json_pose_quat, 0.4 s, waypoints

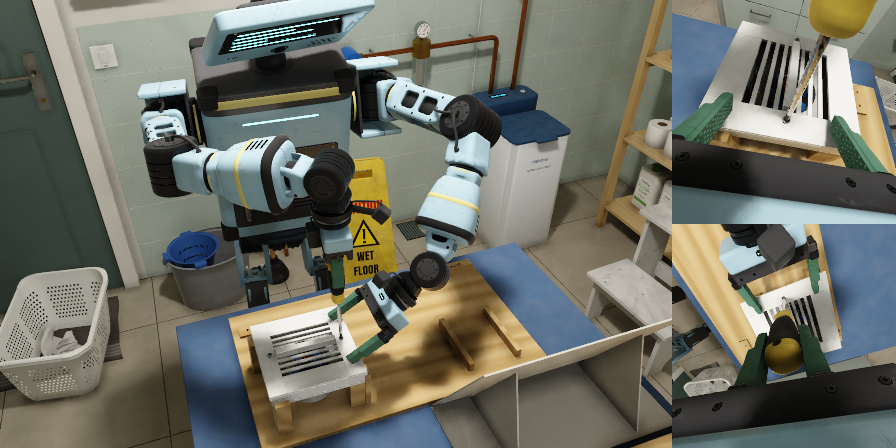R 522 22 287, -1 1 -100, 100 -6 -1, 33. L 526 32 130, 6 -85 -52, -100 -7 0, 109. Base. Camera 1322 -148 988, -79 17 -59, 24 97 -3
{"right": {"position": [0.522, 0.022, 0.287], "rotation": [0.008, -0.727, -0.686, -0.002], "gripper": 0.033}, "left": {"position": [0.526, 0.032, 0.130], "rotation": [0.332, 0.639, -0.596, 0.356], "gripper": 0.109}, "base": [0.000, 0.000, 0.000]}

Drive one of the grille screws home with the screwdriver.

{"right": {"position": [0.522, 0.022, 0.282], "rotation": [0.004, -0.962, -0.272, 0.001], "gripper": 0.000}, "left": {"position": [0.526, 0.033, 0.124], "rotation": [0.330, 0.642, -0.597, 0.351]}}
